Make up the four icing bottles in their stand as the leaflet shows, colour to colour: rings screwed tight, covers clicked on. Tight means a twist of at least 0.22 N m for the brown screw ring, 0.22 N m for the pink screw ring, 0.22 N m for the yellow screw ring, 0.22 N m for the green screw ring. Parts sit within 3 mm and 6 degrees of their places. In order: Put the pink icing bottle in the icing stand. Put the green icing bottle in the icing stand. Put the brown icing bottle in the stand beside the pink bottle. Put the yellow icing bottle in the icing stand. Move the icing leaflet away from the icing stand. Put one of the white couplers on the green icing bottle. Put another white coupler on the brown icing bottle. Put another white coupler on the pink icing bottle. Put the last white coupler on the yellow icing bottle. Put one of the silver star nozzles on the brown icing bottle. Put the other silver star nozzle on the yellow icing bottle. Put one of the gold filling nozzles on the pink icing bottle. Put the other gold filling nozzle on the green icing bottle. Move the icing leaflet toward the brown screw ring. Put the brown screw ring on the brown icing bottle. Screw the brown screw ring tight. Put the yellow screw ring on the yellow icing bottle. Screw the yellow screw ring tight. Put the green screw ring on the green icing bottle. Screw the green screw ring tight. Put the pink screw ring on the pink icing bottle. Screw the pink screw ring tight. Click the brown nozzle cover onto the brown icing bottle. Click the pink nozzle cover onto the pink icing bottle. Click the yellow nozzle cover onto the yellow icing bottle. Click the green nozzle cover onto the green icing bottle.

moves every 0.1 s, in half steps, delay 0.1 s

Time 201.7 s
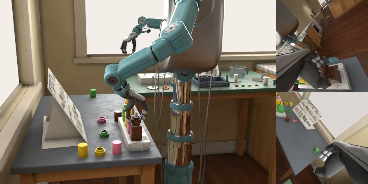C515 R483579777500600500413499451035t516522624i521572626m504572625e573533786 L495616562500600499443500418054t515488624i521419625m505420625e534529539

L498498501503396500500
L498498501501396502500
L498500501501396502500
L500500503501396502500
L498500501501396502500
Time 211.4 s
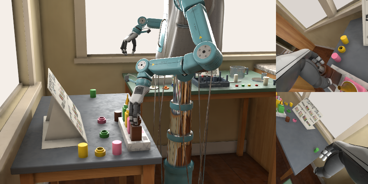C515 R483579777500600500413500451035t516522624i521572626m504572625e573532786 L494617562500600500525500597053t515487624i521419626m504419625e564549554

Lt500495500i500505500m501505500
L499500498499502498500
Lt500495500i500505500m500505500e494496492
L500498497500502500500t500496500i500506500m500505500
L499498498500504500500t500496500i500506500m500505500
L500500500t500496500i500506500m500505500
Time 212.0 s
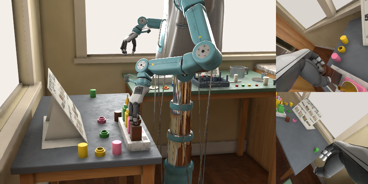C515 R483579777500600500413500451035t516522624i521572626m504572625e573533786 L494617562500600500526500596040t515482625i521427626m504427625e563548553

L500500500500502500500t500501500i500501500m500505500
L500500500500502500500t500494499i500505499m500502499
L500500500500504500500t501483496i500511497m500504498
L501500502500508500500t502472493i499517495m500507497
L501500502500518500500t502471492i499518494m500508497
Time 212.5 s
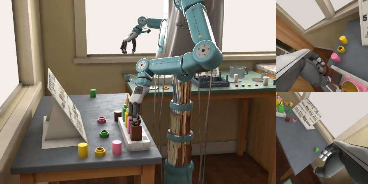C515 R483579777500600500413500451035t516522624i521572626m504572625e573533786 L494617562500600500530500596036t515480624i521430626m504430625e563548552

L500500500500532500500i499519494m500509497
L500500500500554500500
L500500500500572500500
L498500501500588500500t502472492e487404433
L498500501500600500500
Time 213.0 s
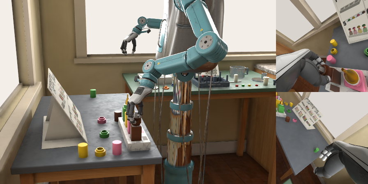C515 R483579777500600500413500451035t516522624i521572626m504572625e573532786 L494617562500600499569501572035t515480624i521430625m504430625e563532540

L500500500502606499500
L501500502502606499500
L500500503502606499500
L501500502502604499500
L500500500503596500500
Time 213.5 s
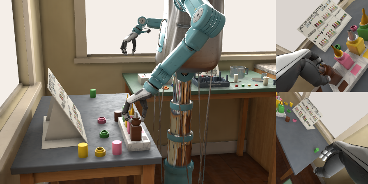C515 R483579777500600500413500451035t516522624i521572626m504572625e573532786 L494617563500600499596500473035t515480624i521430625m503430625e554512531

L498500501501588502500
L498500501500590500500e469500500
L500500500500598500500
L503500500500602497500
L503500500500604497500
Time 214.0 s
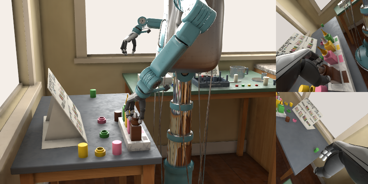C515 R483579777500600500413500451035t516522624i521572626m504572625e573533787 L495617563499600499548500412034t515480624i521430625m503430625e546514531

L500500500499606498500
L498502501500606500500
L498502501502604499500
L498500501499604498500
L498500501499606498500
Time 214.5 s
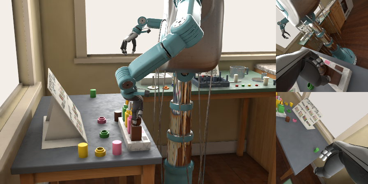C515 R483579777500600500413500451035t516522624i521572626m504572625e573533787 L495617562500600500455500411034t515480624i521430625m503430625e535528538

L498500501499606498500
L498500501500606500500
L498500501500606500500
L497500503499594498500
L498500504499574498500
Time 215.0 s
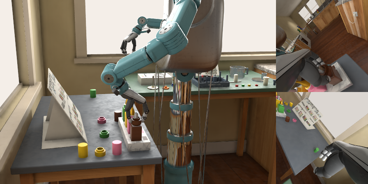C515 R483579777500600500413500451035t516522624i521572626m504572625e573533787 L495617562500600499401500488034t515480624i521430625m503430625e525532544

L500500503500548500500
L500500503500522500500
Lt501472492m501508498
hold
hold
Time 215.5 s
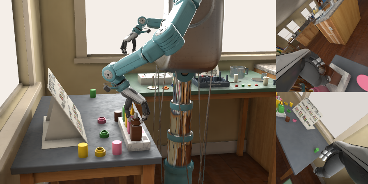C515 R483579777500600500413500451035t516522624i521572626m504572625e573533787 L495617562500600499402500518034t515480624i521430625m504430625e524533544

L500500500
Lt501478494i499515496m501506498
L500500500502500499500t500493499i500505499m500502499
L500500500503498500500t500501500i500499500m500499500
L500500500503496500500t500501500m500499500
L500500500500494500500t500501500i500498500m500498500
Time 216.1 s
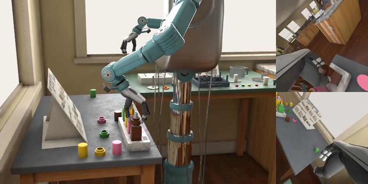C515 R483579777500600500413500451035t516522624i521572626m504572625e573533787 L495617562500600500401500516038t515482624i521428625m504429625e524532544

L501500502500484500500t500501500i500498500m500498500
L501500502500468500500t500504500i500494500m500494500
L502500499500440500500t500507500i500493500m500492500
L500500500500412500500i500494500
L501502502500398500500t500502500
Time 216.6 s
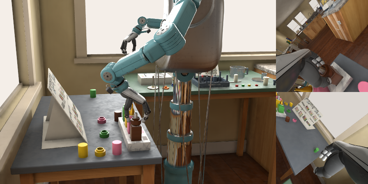C515 R483579777500600500413500451035t516522624i521572626m504572625e573533787 L495617562500600500402500481051t515487625i521421625m504422625e527532543

L500500503500396500500t500499500
L498500501500396500500
L498500501500396500500
L498500501501396502500
L498498501501396502500
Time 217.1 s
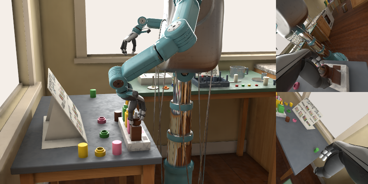C515 R483579777500600499413499451035t516522624i521572626m504572625e573533786 L495618563501600500460500408053t515487625i521420625m504420625e538526536

L500498500501396502500
L498500501501396502500
L498500501501396502500
L498500501501398502500
L498500501500408500500
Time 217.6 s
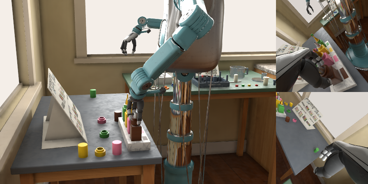C515 R483579777500600500413499451035t516522624i521572626m504572625e573533786 L494617563500600500554500416053t515487625i521420625m504420625e548512531

L501500502500418500500
L501500502500418500500
L502502499500410500500
L500500500500402500500
L500500500498398501500e538550518
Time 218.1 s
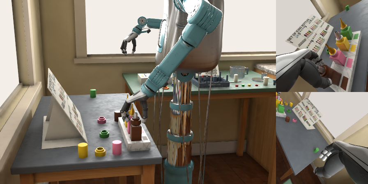C515 R483579777500600500413500451035t516522624i521572626m504572625e573533786 L494617563500600501599500484053t515487625i521420625m504420625e557514532

L497500500498396501500
L497500500500396500500
L500500500499396498500
L500500500497396500500
L497500503498404501500e502602576
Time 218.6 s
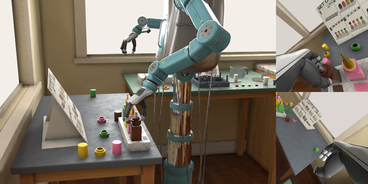C515 R483579777500600500413500451035t516522624i521572626m504572625e573532786 L495617562501600501569499573053t515487625i521420625m504420625e566538545

L497500505500424500500
L497500503499448498500
L497500503497474500500
hold
hold
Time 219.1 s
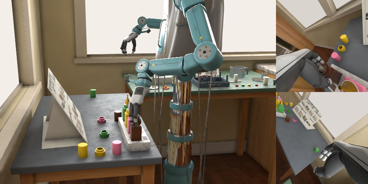C515 R483579777500600500413500451035t516522624i521572626m504572625e573533786 L495617562501600500524500597053t515487625i521420625m504420625e564550555

hold
hold
L499500498
L497500497
hold
hold
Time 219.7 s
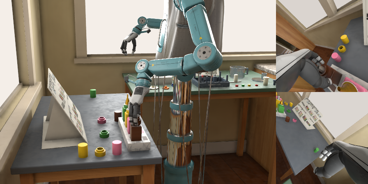C515 R483579777500600500413500451035t516522624i521572626m504572625e573533786 L494617562500600500524500597053t515487625i521420625m504420625e564550555

L498498501
hold
Lt500495500i500505500m500504500
L501500502501502502500m500505500
L500500503t500495500i500505500m500505500
Lt500495500i500505500m500505500
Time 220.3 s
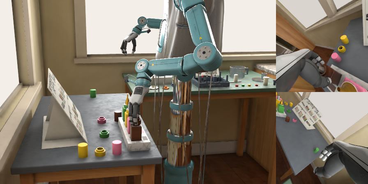C515 R483579777500600500413500451035t516522624i521572626m504572625e573533786 L494617562500600500525500597043t515483625i521424625m504424625e564550555

L501500502500502500500t500496500i500505500m500505500
L501500502500504500500t500496500i500505500m500505500
L501500502500504500500t500498500i500502500m500501500
Lt501487497i499508498m500503499
L500502500500504500500t502476494i499514496m501506498
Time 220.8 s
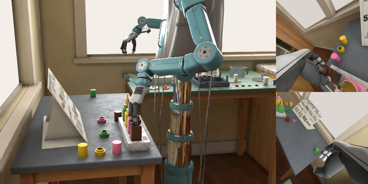C515 R483579777500600500413500451035t516522624i521572626m504572625e573533786 L494617562500600500527500596037t515480625i521428626m504428625e564550554

Lt502472492i499517495m501508497
L500500500500510500500t502474492
L498500501500522500500t502473492i499519495m500510497
L500500500500540500500
L500500500500560500500t501474492e504438448
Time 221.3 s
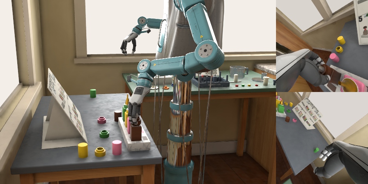C515 R483579777500600500413500451035t516522624i521572626m504572625e573533786 L494617562500600500539500592034t516478624i521428625m503428625e566545550

L498500501498576501500
L498500501500592503500
L498498501501602502500e470394434
L498498501500606500500
L498500501500606500500
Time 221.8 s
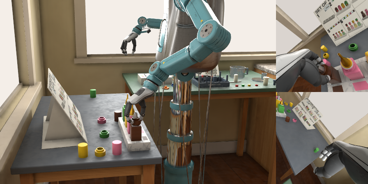C515 R483579777500600500413499451035t516522624i521572626m504572625e573533786 L494617563499600500594501535034t515478624i521429625m503429625e560521534

L498500501500604500500
L498500501500604500500
L498500501501600502500
L497500500501598502500e465494498
L497500500501600502500
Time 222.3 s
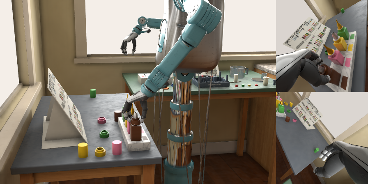C515 R483579777500600500413500451035t516522624i521572626m504572625e573533787 L495617563499600500582501443034t515478624i521429625m503429625e550511531

L498500501500602500500
L498500501500604500500
L498500501500606500500
L497500503501606502500
L497500503501600502500
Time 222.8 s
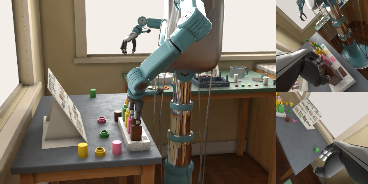C515 R483579777500600500413500451035t516522624i521572626m504572625e573533787 L495617563500600500500500400034t515478624i521429625m503429625e542523535

L497500503500576500500
L495500504500554500500
L497500505500544500500
L497500505501542502500t500473492
L495500504501540502500
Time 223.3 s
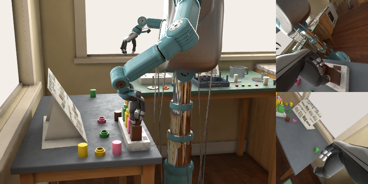C515 R483579777500600500413500451035t516522624i521572626m504572625e573533787 L496618563500600500443500418034t515478624i521429625m503429625e534529539

L495500504500540500500
L498500504500542500500
L498500504500542500500
L498500504500542500500
L498500504501542502500
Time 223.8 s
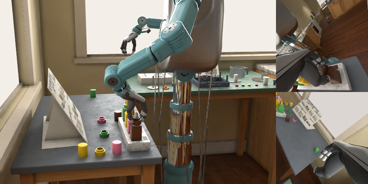C515 R483579777500600500413500451035t516522624i521572626m504572625e573533787 L495617562500600500417500445034t515478624i521429625m503429625e529531541

L498500504501542502500
L500500503500542500500
L498500501500542500500
L498500501500542500500
L498500501500542500500t495473492m502508497
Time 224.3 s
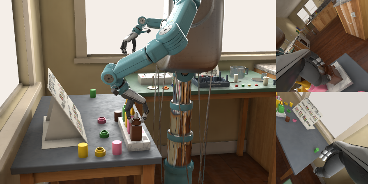C515 R483579777500600500413500451035t516522624i521572626m504572625e573533787 L495618562499600500401499484033t520478624i521429625m503430625e526532543

L500500500500540500500
L500500500500532500500t491473492m502508497
L500500503500522500500
L498500504500516500500
L500500500500498500500t489474491
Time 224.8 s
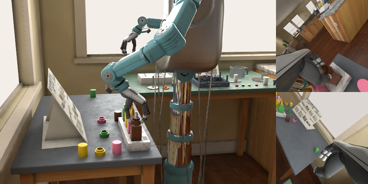C515 R483579777500600500413500451035t516522624i521572626m504572625e573533787 L495618562499600500400499507033t521478624i520430625m504430625e525533544

hold
hold
Lt489474491m501509497
hold
hold
Lt488474491i501517495e493490498
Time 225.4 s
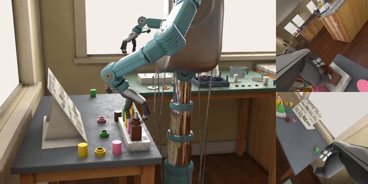C515 R483579777500600500413500451035t516522624i521572626m504572625e573533787 L495618562500600500400500504033t519478624i520430625m504430625e525533544

L500500503500504500500e483480495
Le478474495
Le478474495
Lt490474492i499513497m502511497e477474498
Le476474499
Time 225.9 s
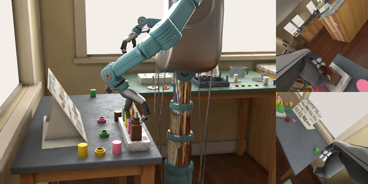C515 R483579777500600500413500451035t516522624i521572626m504572625e573533787 L495617562499600500400499505032t516477624i522433625m503428625e520526543

Le477474500
Le476476502
Le478476502
Le475476505
Lt496486497i499505499m500507498e478480505
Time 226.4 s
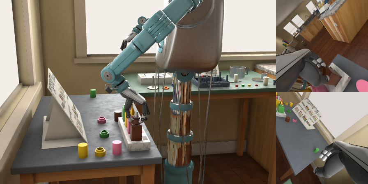C515 R483579777500600500413500451035t516522624i521572626m504572625e573533787 L495617561499600499400499505030t512477624i522435625m505427626e514520543

Lt500499500i500501500m500501500
L501502507500504500500t500501500i500499500m500499500
Lt500501500i500498500m500498500
L501502504503504500500t499501500i500498500m500498500
L500500503t499502500i500497500m500497500
